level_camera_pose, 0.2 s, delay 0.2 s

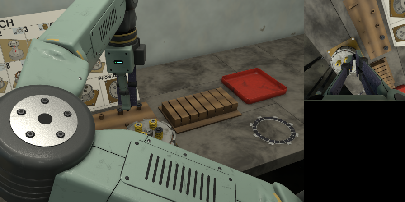R -68 397 577, 0 100 -1, 11 1 99, 6. Base. Camera 538, -1 57 82, 100 3 0
R483599394500600499511501599006 B500500500

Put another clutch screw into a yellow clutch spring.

R487599390500600499481501598006
